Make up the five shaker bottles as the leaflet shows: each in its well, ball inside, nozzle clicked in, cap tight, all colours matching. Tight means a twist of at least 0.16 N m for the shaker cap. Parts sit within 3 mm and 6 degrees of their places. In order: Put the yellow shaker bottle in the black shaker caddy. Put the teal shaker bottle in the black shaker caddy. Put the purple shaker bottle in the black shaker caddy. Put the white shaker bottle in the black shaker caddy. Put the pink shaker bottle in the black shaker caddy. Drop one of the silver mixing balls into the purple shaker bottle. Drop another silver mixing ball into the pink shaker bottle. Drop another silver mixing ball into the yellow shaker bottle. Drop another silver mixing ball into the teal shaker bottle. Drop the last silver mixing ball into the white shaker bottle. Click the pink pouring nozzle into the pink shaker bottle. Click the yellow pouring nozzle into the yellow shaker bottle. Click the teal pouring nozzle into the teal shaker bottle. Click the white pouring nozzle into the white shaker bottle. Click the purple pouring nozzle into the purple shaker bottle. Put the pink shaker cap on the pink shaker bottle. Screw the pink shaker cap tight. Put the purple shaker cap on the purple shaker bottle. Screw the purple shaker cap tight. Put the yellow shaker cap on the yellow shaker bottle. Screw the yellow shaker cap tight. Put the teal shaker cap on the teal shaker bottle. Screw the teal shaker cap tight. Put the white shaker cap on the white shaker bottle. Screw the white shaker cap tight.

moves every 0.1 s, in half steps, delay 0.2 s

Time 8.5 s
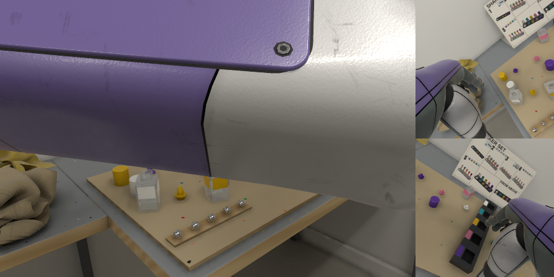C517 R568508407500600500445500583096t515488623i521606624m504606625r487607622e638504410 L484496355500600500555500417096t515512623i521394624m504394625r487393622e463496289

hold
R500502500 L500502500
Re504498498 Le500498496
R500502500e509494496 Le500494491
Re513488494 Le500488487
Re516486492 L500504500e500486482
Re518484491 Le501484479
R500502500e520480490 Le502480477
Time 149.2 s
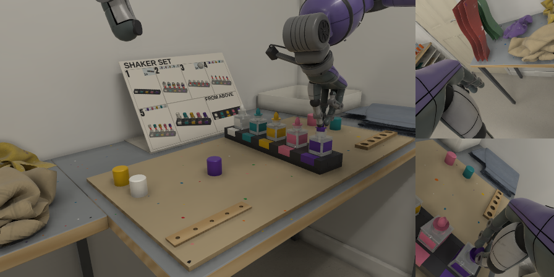C517 R564547434500600500575500567003t514537624i524557626m506552624r490543556e600476458 L473496304500600500599500489096t515512623i521394624m504394625r487393622e517483238

hold
R505502502503500496500i498488495m500501500
R508504503504500496500
R505508502
R502512499t503507498i498490497m500501501
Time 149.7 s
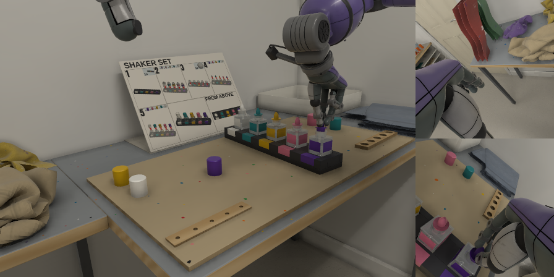C517 R565548434502600501575498567003t514537624i524556626m506553624r490543556e600476458 L473496304500600500599500489096t515512623i521394624m504394625r487393622e517483238

R502514499i498491497
R502516499t503508498m500500501
R502518499t503510497i497489495m500499499
R502522499t504510497
R502518499i497490496
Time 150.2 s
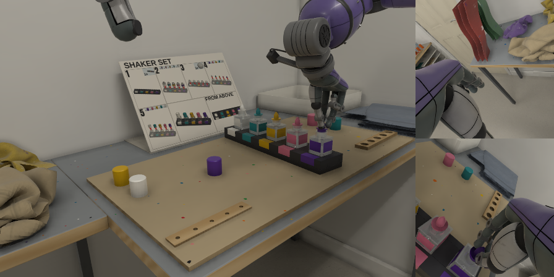C517 R565549434502600502575497567003t514537624i525556626m506553625r490543556e599477458 L473496304500600500599500489096t515512623i521394624m504394625r487393622e517483237

Ri497491497
R504510500t502505499i498496499
R504506500t500501500i501500500
R504500500t500499500i500501500m500501500
R504498500t500499500i500502500m500502500
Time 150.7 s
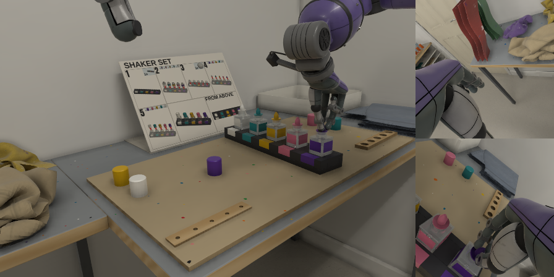C517 R565550434502600502575497567004t514535624i524555625m506553624r490543556e599477458 L473496304500600500599500489096t515512623i521394624m504394625r487393622e517483237

Rt500498500i500502500m500503501
Rt500497500i500503500m500504501
Rt501491500i500510500m500511501r500498504
Rt501493500i499509500r500499505
Rt501496500i499506500m500508501r500499505
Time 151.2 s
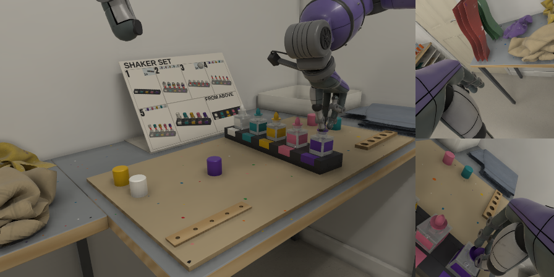C517 R566550434502600502575497567011t513532624i525559625m506557625r490543556e599477458 L473496304500600500599500489096t515512623i521394624m504394625r487393622e517483238

Rt501500500r500499506
R500496500r500499505
R498480501r500499504e502484499
R499458503
R499438503e516468501
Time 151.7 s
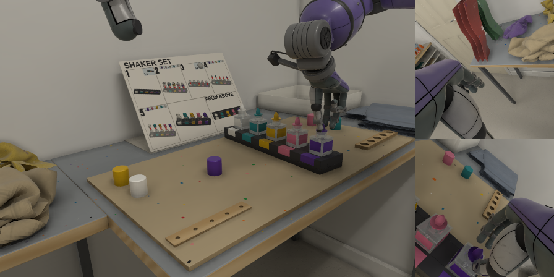C517 R566549434502600502575497567025t515527624i524567626m506566626r490540565e600476458 L473496304500600500599500489096t515512623i521394624m504394625r487393622e517483238

R501428502e518456496
R501440502e513460496
R501460502e509472496
R501482502e504490498
hold
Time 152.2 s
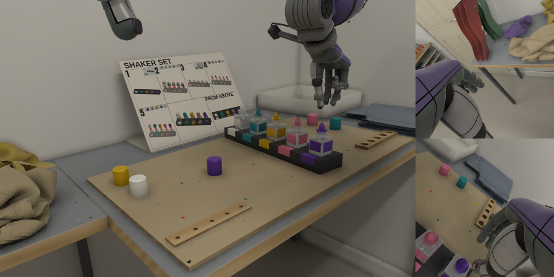C517 R566534435502600502575498567025t515527624i524567626m506566626r490540566e603467457 L473496304500600500599500489096t515512623i521394624m504394625r487393622e517483237

R500500500
hold
B499499499
B493495494
B482487484
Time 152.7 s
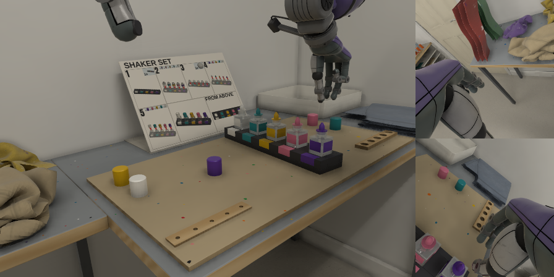C517 R566533435502600502575497567025t515527624i524567626m506566626r490540566e604467457 L473496304500600500599500488096t515512623i521394624m504394625r487393622e517482238

B471480475
B467476472
B471479476
B482487485
hold
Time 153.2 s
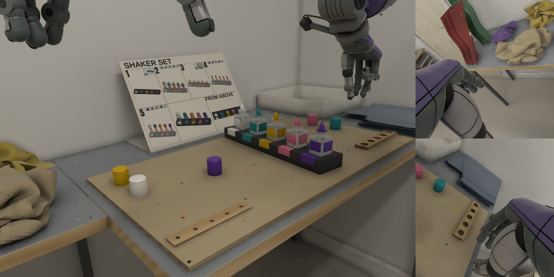C517 R591533440502600501580498561025t515527624i524567626m506566626r490540566e629467459 L489495317499600499598501481096t515512623i521394624m504394625r487393622e526482247

hold
hold
hold
hold
hold
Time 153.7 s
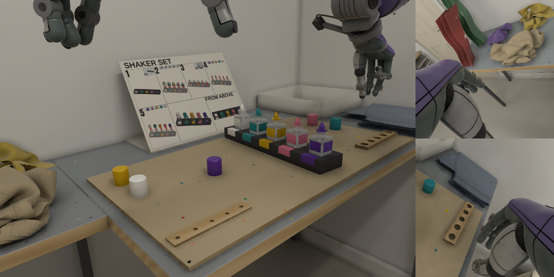C517 R593533440502600501580497560025t515527624i524567626m506566626r490540566e632467459 L489496318500600500598500480096t515512623i521394624m504394625r487393622e527482248

hold
R498504523500484500500
R499510552498468501500
R496518582498462501500
R491524607498462501500
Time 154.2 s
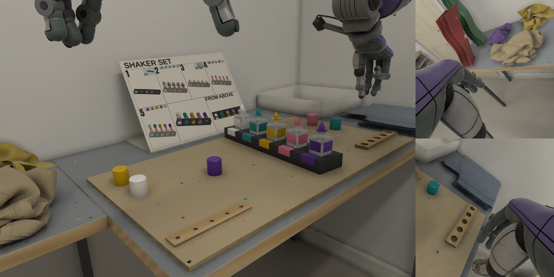C517 R593534445502600501573498568025t515527624i524567626m506566626r490540566e636468459 L489496318500600500598500480096t515512623i521394624m504394625r487393622e527482248

R491526621500460500500
R493526620501460502500
R497526615501460502500
R500526612501460502500t500498500i500502500m500503500
R498526613501460502500t500492500i500508500m500508500
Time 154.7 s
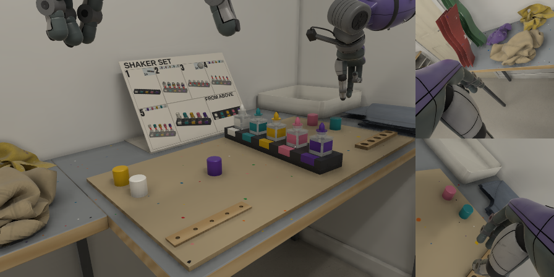C517 R591540474502600499546500589025t515527624i524567626m506566626r490540566e651476459 L489496318500600500598500480096t515512623i521394624m504394625r487393622e527482248

R497528615502462504500t500488500i500512500m500512500
R497526620502460504500
R496524618503460501500
R497526620503460501500
R496532614502460504500
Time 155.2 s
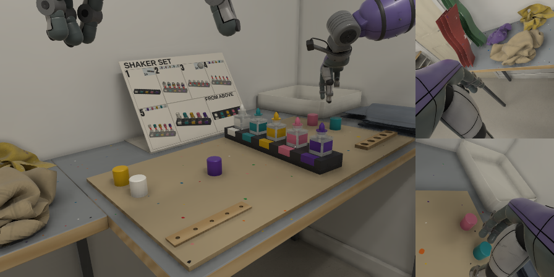C517 R590547503502600499512501599048t515515624i524579626m506579626r490540566e657480458 L489496318500600500598500480096t515512623i521394624m504394625r487393622e527482248

R497544597502460504500e479518506
R498554577502464504500e476522505
R499554547502476504500
R498540523
R498524505
